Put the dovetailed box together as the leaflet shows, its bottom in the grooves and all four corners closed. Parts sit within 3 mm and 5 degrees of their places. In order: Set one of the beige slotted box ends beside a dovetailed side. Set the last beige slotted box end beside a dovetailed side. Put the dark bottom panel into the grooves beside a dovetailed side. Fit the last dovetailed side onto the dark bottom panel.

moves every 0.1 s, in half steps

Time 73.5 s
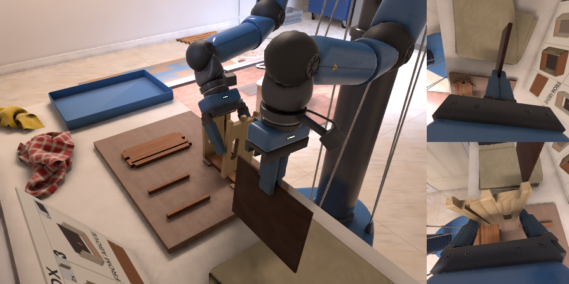C534 R516616409537575445421495439090e540564505 L525601356495600496418493443005e586557411

R557532508496510488500
R552538512496508491500
R542536513499504494500
R529530511500502496500
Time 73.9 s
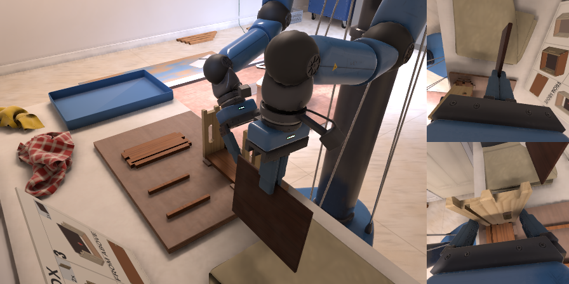C534 R527624411539572442418499443090e546567510 L525601356495600496418493443005e586557411

R515522507
R504516505
R499508502
hold
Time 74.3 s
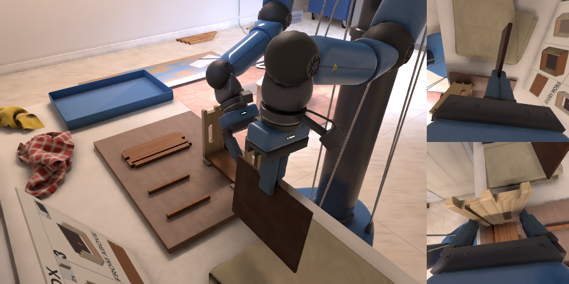C534 R528627411540571442418500443090e547567511 L525601356495600496418493443005e586557411

R500498500
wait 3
R502500501
R502502501498500499500
R502502501
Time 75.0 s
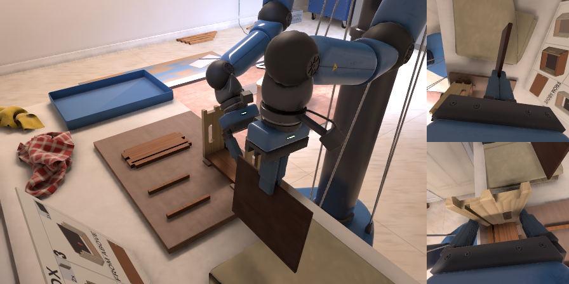C534 R528628411540571442418500443090e547567511 L525601356495600496418493443005e586557411

hold
R502500501
hold
hold
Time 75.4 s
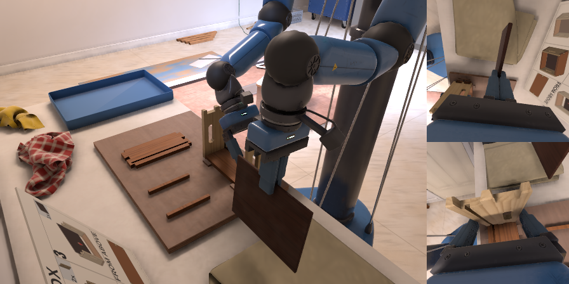C534 R528628412540571442418500443090e547567511 L525601356495600496418493443005e586557411

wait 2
R500500500
R500502500
R500504500
R499504502
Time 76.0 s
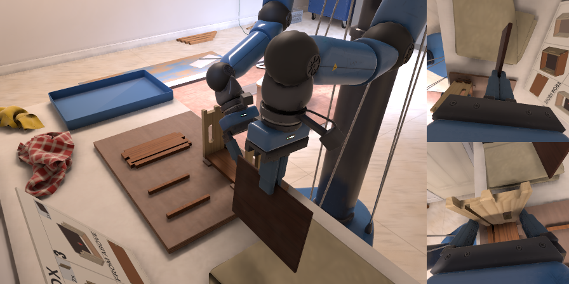C534 R528629411540571442418500443090e547567511 L525601356495600496418493443005e586557411

R499504502
hold
R502502501
R502504501
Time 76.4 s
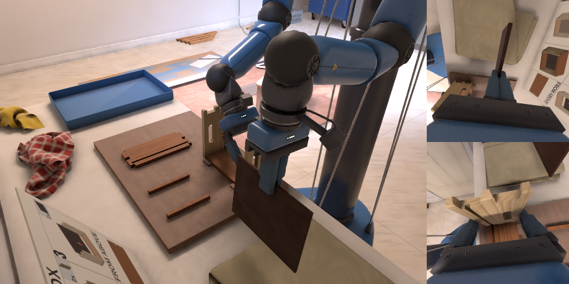C534 R528630412540571442418500443090e547567510 L525601356495600496418493443005e586557411

R500504500
R500502500
R500502500
hold
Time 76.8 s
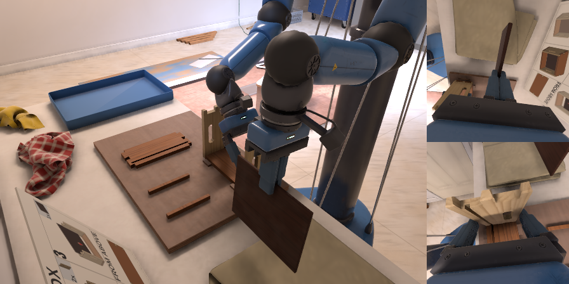C534 R528631411540571442418500443090e546567510 L525601356495600496418493443005e586557411

R500502500
R502504501
hold
R500502500
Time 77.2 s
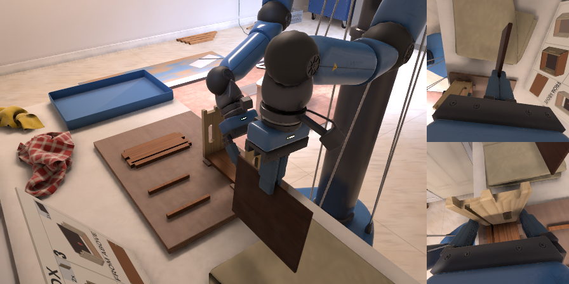C534 R528631412540571442418500443090e546567510 L525601356495600496418493443005e586557411

R500504500
R499504502
R499506502
hold
R500508500
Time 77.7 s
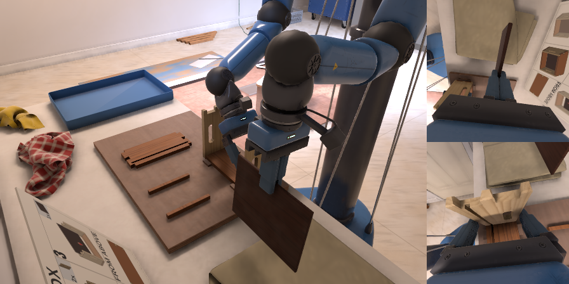C534 R528632412540570442418500443090e546566510 L525601356495600496418493443005e586557411

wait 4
R499504502
R499502502
hold
hold
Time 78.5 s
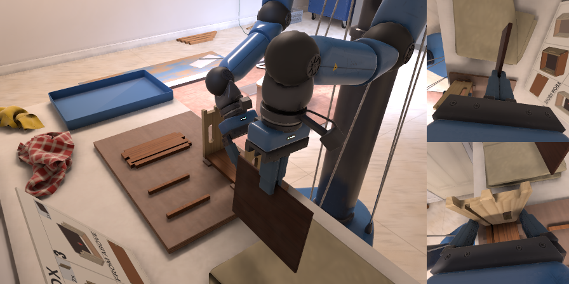C534 R528632412540571442418500443090e546567510 L525601356495600496418493443005e586557411

hold
R500498500500500500500
hold
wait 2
R500500500500500500514
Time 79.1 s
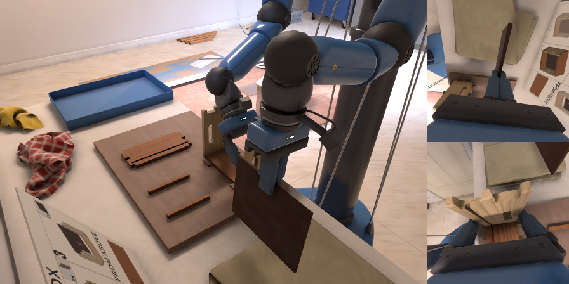C534 R528631411540571442418500443090e546567510 L525601356495600496418493443005e586557411

hold
hold
hold
hold
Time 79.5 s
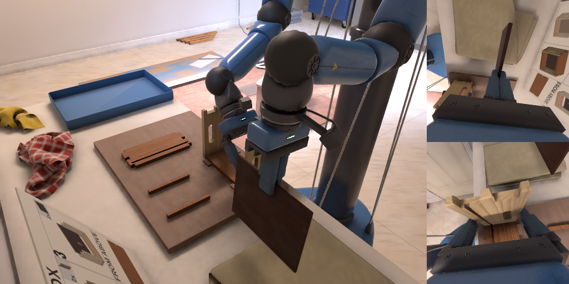C534 R528632411540571442418500443094e546566510 L525601356495600496418493443005e586557411

hold
hold
hold
R498498506
R495496508
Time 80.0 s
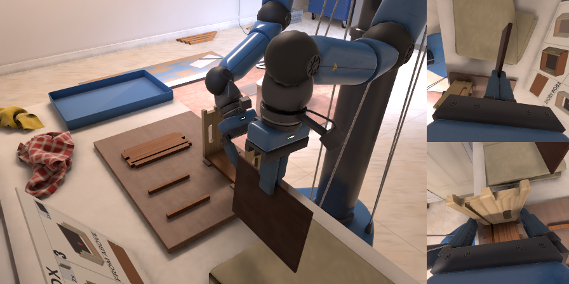C534 R527631412540571442418500443094e546567510 L525601356495600496418493443005e586557411

R491490513
R489484517501500503500
R490482515
R492480512501496503500
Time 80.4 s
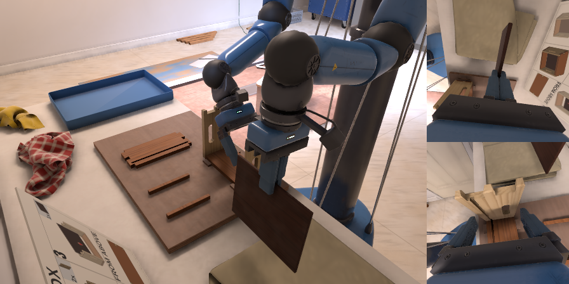C534 R525628415540571442418499443094e547567513 L525601356495600496418493443005e586557411

R490470515501492503500
R484460521501488506500
R478452519502482511500
R475448517503478514500
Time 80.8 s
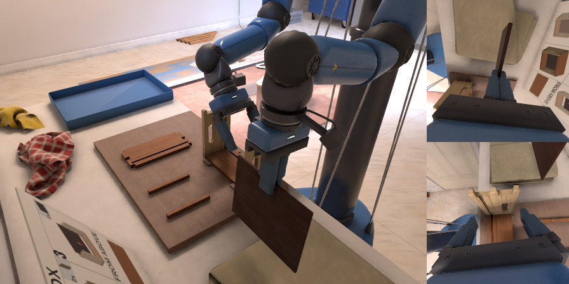C534 R521619419541575447425495434094e546567513 L525601356495600496418493443005e586557411

R473448513503474514500
R470448509503472514500
R467450507503472514500
R465452506504472517500
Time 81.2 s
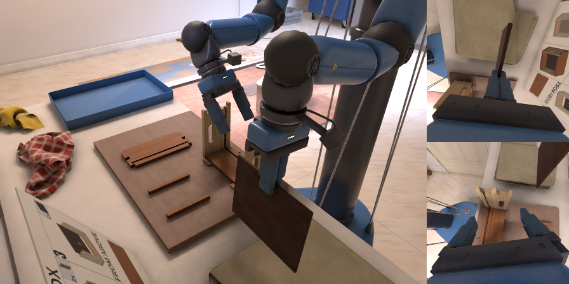C534 R514607422542580458441489420094e541565509 L525601356495600496418493443005e586557411

R464458508504472517500
R460464510504470517500
R460470515504470517500
R458476518504472517500
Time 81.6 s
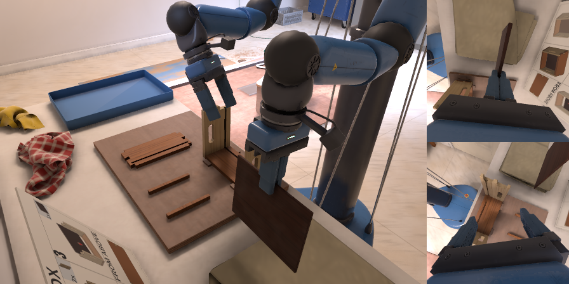C534 R505600424539587469463484409094e535562502 L525601356495600496418493443005e586557411

R455482521504472517500
R452488524504472517500
R447492528504472517500
R444494528504470517500
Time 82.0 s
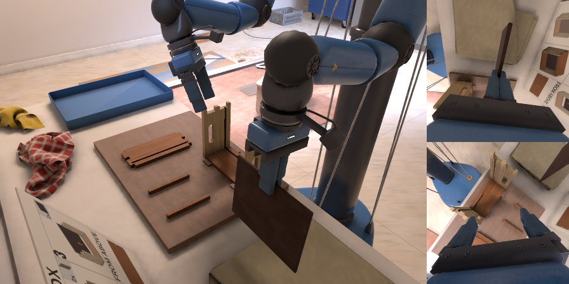C534 R494598430534592480486484402094e529558499 L525601356495600496418493443005e586557411

R445496527504470517500
R445496527504472517500
R446496529504472517500
R445500531504472517500
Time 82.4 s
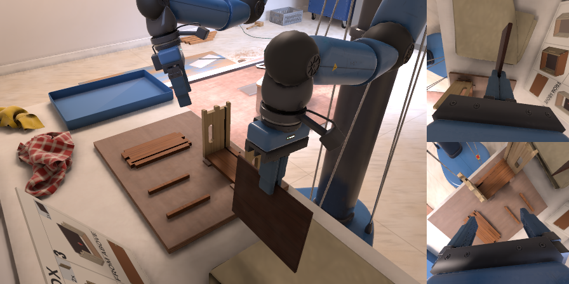C534 R481597436526596489510486402094e524555497 L525601356495600496418493443005e586557411

R446502532504472517500
R448504533504472517500
R449506539503472518500
R451508540503472518500
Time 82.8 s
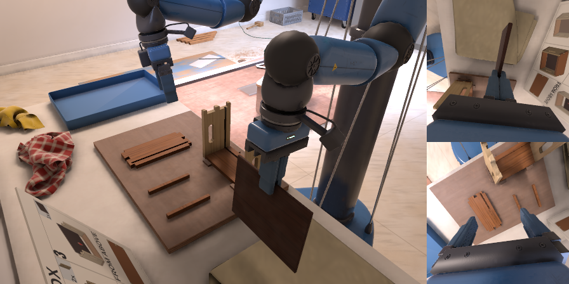C534 R470598444515599495533491406094e521554498 L525601356495600496418493443005e586557411

R451510543504472517500
R451512543504472517500
R456512539502474515500
R463510531501478513500
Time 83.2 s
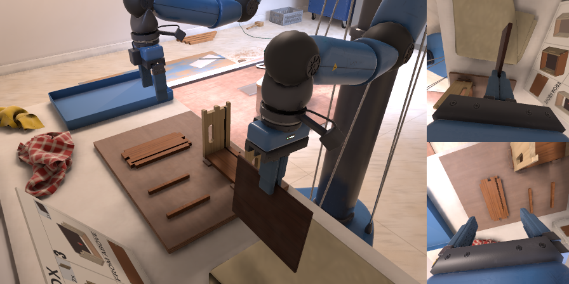C534 R459601453504600499552497415094e520555501 L525601356495600496418493443005e586557411

R473506520502484508500
R482502513501492506500
R492500505501496506500
hold
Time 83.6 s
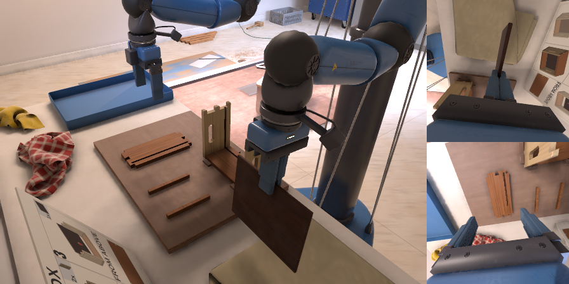C534 R456602455499600500558500418094e520555502 L525601356495600496418493443005e586557411

R503498499500500500500
hold
B499500500
B492500500
B479500500
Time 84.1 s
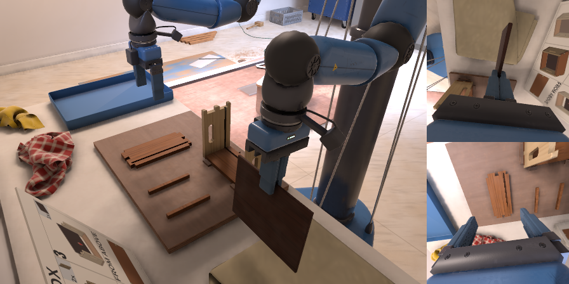C534 R457602455500600500558500418094e521555503 L525601356495600496418494443005e587557412

B465500500
B454500501
B446500501
B442500500
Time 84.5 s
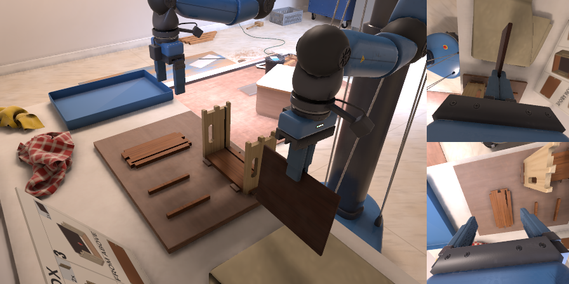C534 R473602466500600500558500418094e537555513 L542601367495600496418494443005e603557423

B443500500
L497502498 B449500500
B459500500
R493506496 B471500500
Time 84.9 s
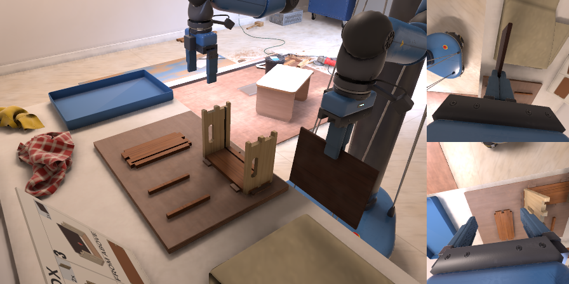C534 R493601480499600500558500418094e555555527 L561600381494600495418493443005e622557436

B485500500
hold
hold
hold
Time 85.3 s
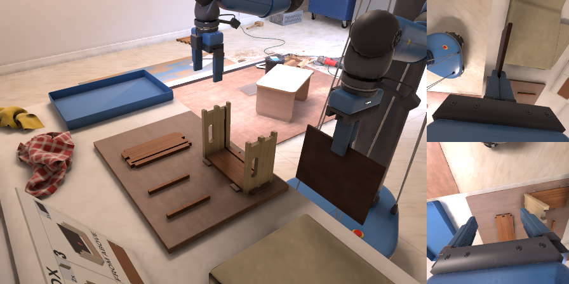C534 R495602482500600500558500418094e559555529 L564601383495600496418493443005e625557438

hold
hold
hold
L500490500
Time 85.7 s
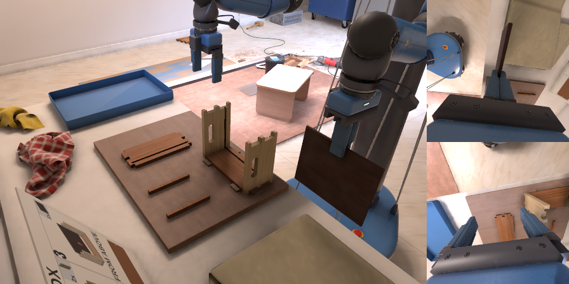C534 R495602482500600500558500418094e558555529 L564601383495600496418493443005e625557438

L492484497
L483474494
L477464492499500502500
L474452493
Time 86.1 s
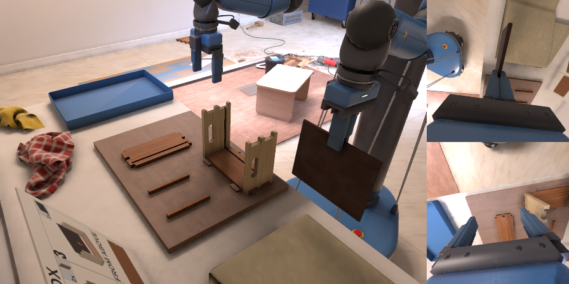C534 R495602482500600500558500418094e558555529 L560596381494600495418493443005e622555436

L474442493499500502500
L472440492
L471442493499500502500
L467448500
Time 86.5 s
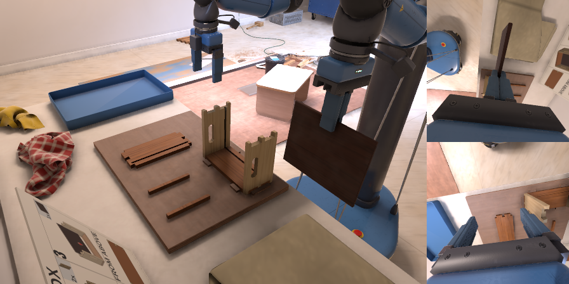C534 R495602482500600500558500418094e558555529 L554583380493600495418491443005e616549432

L467454507
L469462516
L470470524
L470480533
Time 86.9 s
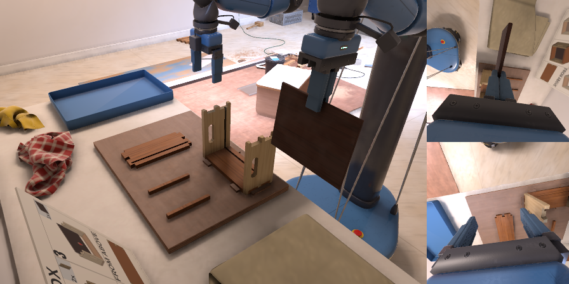C534 R495602482500600500558500418094e558555529 L547575383493600494418491443005e610545432

L470488543
L469492552
L467494555
L467496555501500498500
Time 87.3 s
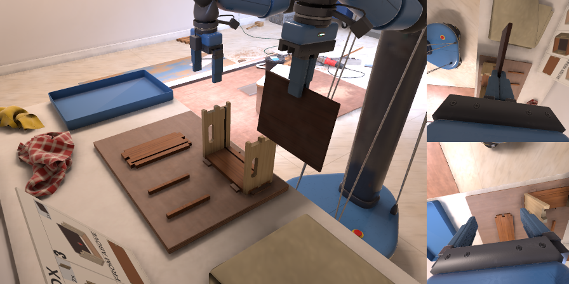C534 R495602482500600500558500418094e558555529 L540573394493600494418491443005e607544436

L467498555
L466498557501500498500
L468498558
L470498559501500498500
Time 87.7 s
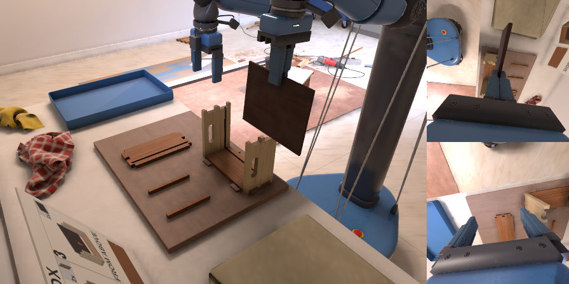C534 R495602482500600500558500418094e558555529 L532573406495600495418493443005e602543442

L470500559
L471502560502500497500
L476506560
L478506560504500498500
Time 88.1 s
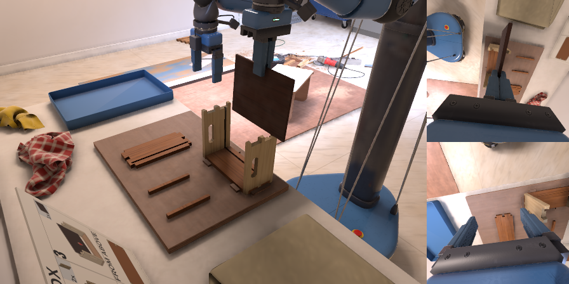C534 R495602482500600500558500418094e558555529 L526574420497600496418495443005e598542448

L480508561504500498500
L484508554502502497500
L490510546502502497500
L493508533504500498500
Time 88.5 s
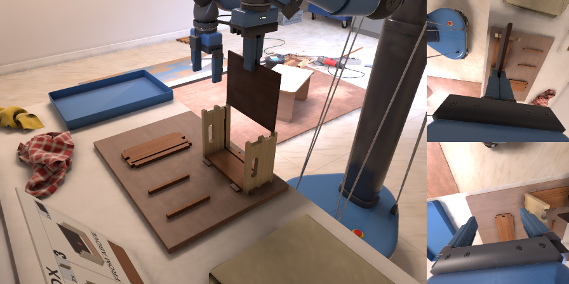C534 R495602482500600500558500418094e558555529 L522576432499600498418499443005e596541453

L496506521
L497502508
L501500503
hold
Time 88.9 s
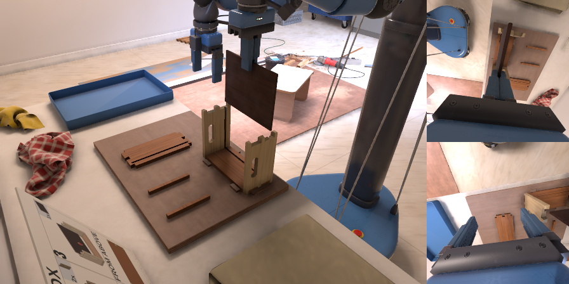C534 R495602482500600500558500418094e558555529 L521577434500600499418499443005e596541454

hold
L500498500499500497500
L498502499
L496504500
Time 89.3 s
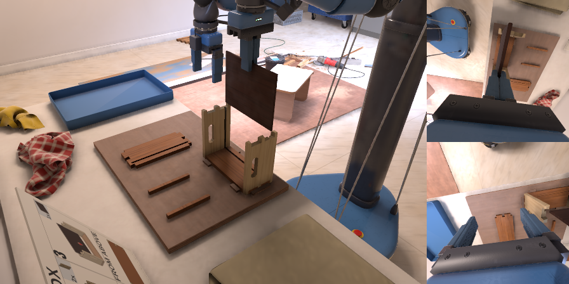C534 R495602482500600500558500418094e558555529 L521577434501600499418501443005e595540454

L496504500
L497506501
L500506500
L500504500
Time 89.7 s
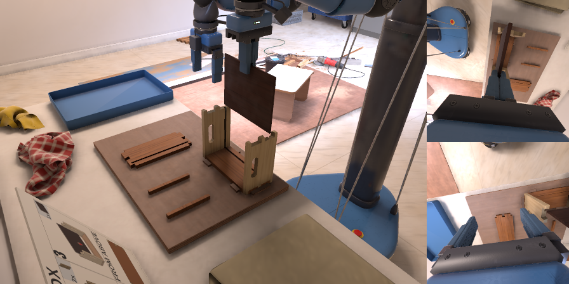C534 R495602482500600500558500418094e558555529 L520579434501600499418500443005e595540454

L500506500
L500508500
L502508501
L502506501
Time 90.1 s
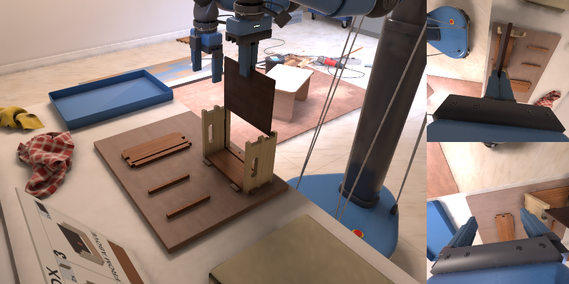C534 R495602482500600500558500418094e558555529 L520581434501600499418500443005e595541454

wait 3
L502500501
hold
L500500500
L500502500
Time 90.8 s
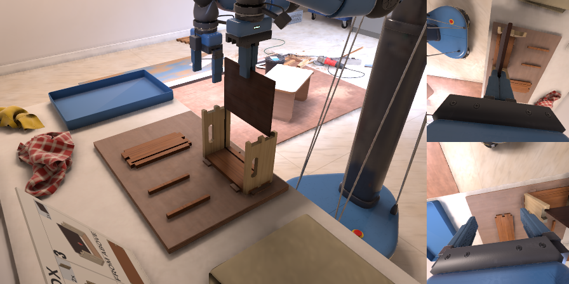C534 R495602482500600500558500418094e558555529 L520581434501600499418500443005e595541454

hold
L502502501
L500502500
hold
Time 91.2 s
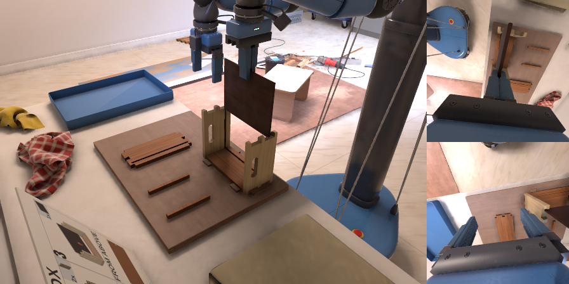C534 R495602482500600500558500418094e558555529 L520582434501600499418500443005e595541454

L502500501
L502502501
hold
L501502498
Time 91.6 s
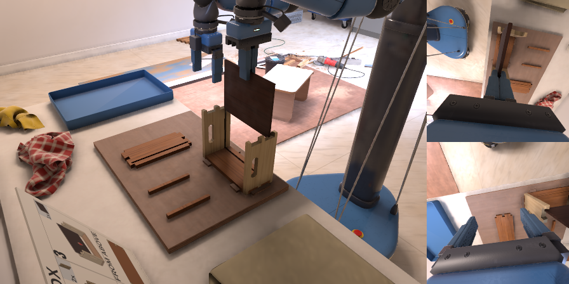C534 R495602482500600500558500418094e558555529 L520583434501600499418500443005e596541454

L501504498
L500504500
L502504501
L502504501
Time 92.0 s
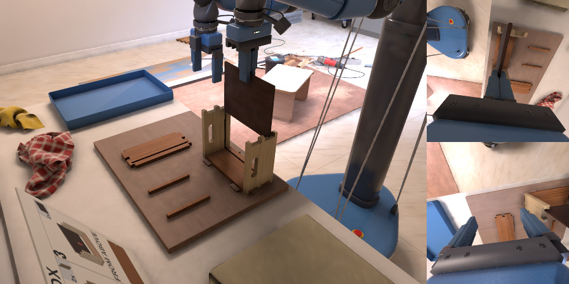C534 R495602482500600500558500418094e558555529 L520584434501600499418500443005e596541454

L500504500
L500504500
L500504500
L502502501
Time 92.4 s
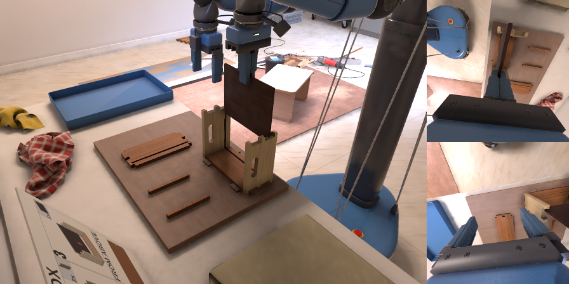C534 R495602482500600500558500418094e558555529 L520585434501600499418500443005e596541454

hold
hold
hold
L500502500
L500508500
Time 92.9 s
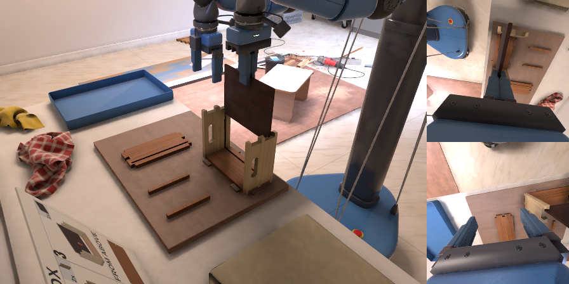C534 R495602482500600500558500418094e558555529 L520586434501600499418500443005e596542454

L500510500
L502510501
L502510501
L502510501
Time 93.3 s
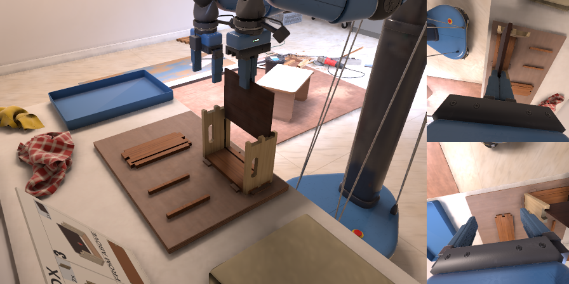C534 R495602482500600500558500418094e558555529 L520589434501600499418500443005e597542454

L500508500
L500508500
L500508500
L501508503
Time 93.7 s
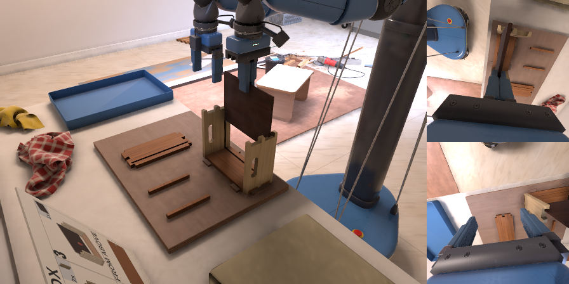C534 R495602482500600500558500418094e558555529 L520591434501600499418500443005e597542454

L501508503
L502508501
L502510501
L502510501
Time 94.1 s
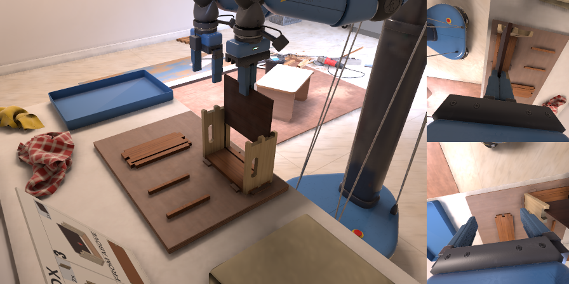C534 R495602482500600500558500418094e558555529 L520593434501600499418500443005e597543454

L502510501
L502510501
L501510503
L501508503
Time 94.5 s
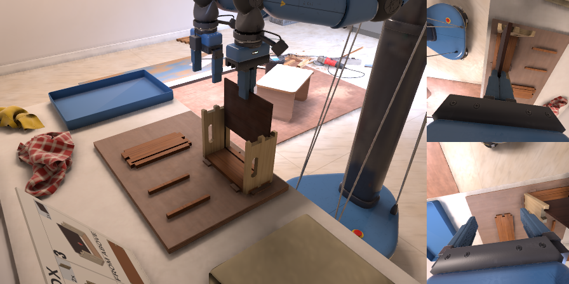C534 R495602482500600500558500418094e558555529 L520596435501600499418500443005e597543454

L502508501
L503510499
L501510498
L500510500
